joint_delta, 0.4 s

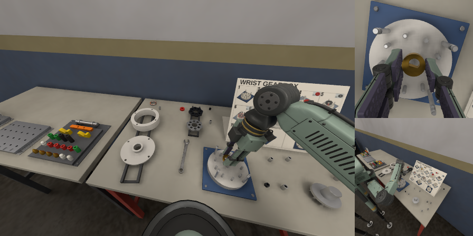R joints 95 100 -65 130 123 -99 -62, 500 -118 93, -6 15 -99, 97 23 -2, 30. Torso joints 611. Base. Head 12 42. Camera 237 17 488, 73 15 -67, 21 -98 0

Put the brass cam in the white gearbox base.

R515483479486480494411490 T499 B500500500 E501500
